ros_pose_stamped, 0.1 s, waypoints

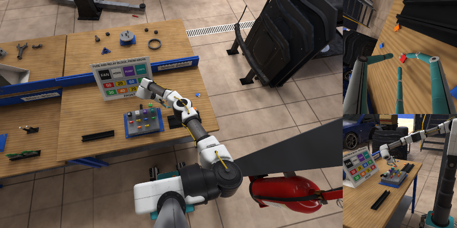R 625 -148 42, 1 -77 -64, -1 64 -77, 46, tips 0 -29 199, 25 14 199, -26 14 199. Base. Camera 37 -13 1138, 40 -7 -91, -18 -98 0
pose: {position: {x: 0.6255, y: -0.1479, z: 0.0418}, orientation: {x: -0.005, y: 0.906, z: -0.423, w: 0.003}}
gripper: {position: 0.0457}
thumb: {thumb_x: 0.0000, thumb_y: -0.0294, thumb_z: 0.1992}
index: {index_x: 0.0252, index_y: 0.0142, index_z: 0.1994}
middle: {middle_x: -0.0257, middle_y: 0.0144, middle_z: 0.1990}
base: {forward: 0.0000, left: 0.0000, turn_left: 0.000}

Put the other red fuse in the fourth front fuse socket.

pose: {position: {x: 0.6254, y: -0.1711, z: 0.0208}, orientation: {x: -0.004, y: 0.908, z: -0.420, w: 0.004}}
gripper: {position: 0.0459}
index: {index_x: 0.0250, index_y: 0.0145, index_z: 0.1993}
middle: {middle_x: -0.0261, middle_y: 0.0137, middle_z: 0.1990}
base: {forward: -0.0003, left: 0.0001, turn_left: 0.000}
